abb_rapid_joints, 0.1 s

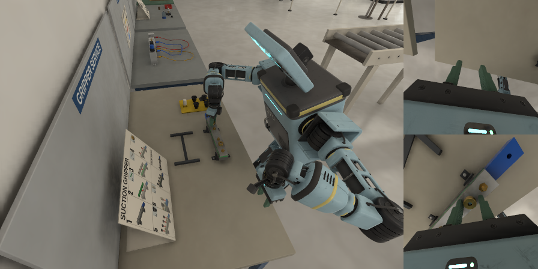R joints 101 43 -79 123 -94 98 -66, 398 -165 92, 0 0 -100, -58 -82 0, 35. L joints 123 84 -84 126 101 -103 -134, 349 395 189, 0 0 -100, 4 -100 0, 40. Torso joints 449. Base. Camera 655 698 877, -15 -69 -70, -98 21 1
T_ROB_R: MoveAbsJ [100.8,43.1,-78.6,123.0,-94.4,97.7,-66.0], vmax, fine, tool0;
T_ROB_R: g_MoveTo 35.0;
T_ROB_L: MoveAbsJ [123.0,83.7,-84.1,126.1,101.4,-103.0,-134.3], vmax, fine, tool0;
T_ROB_L: g_MoveTo 40.1;
Set_torso [448.8];
Set_base [0.0,0.0,0.0];

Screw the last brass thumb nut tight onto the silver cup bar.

T_ROB_R: MoveAbsJ [101.5,43.3,-79.2,123.2,-94.2,97.2,-93.7], vmax, fine, tool0;
T_ROB_L: MoveAbsJ [123.1,83.8,-84.0,126.1,101.5,-103.1,-134.2], vmax, fine, tool0;
Set_base [0.1,0.0,0.0];
